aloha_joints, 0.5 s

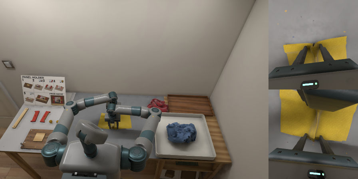R joints 74 21 -87 111 -105 93 -94, 506 -27 14, 1 0 -100, 5 -100 0, 56. L joints 76 11 -84 81 -104 91 73, 638 -17 14, 0 0 -100, 6 -100 0, 56. Torso joints 662. Base. Camera -354 -232 1349, 71 2 -70, 5 -100 2
[1.327, 0.186, -1.469, 1.411, -1.824, 1.588, 1.267, 0.44, 1.298, 0.369, -1.520, 1.942, -1.835, 1.615, -1.634, 0.44, 0.662, 0.000, 0.000, 0.000]

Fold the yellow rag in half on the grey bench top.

[1.321, 0.185, -1.472, 1.404, -1.828, 1.580, 1.261, 0.35, 1.294, 0.365, -1.526, 1.929, -1.833, 1.615, -1.642, 0.30, 0.661, 0.000, 0.000, -0.001]
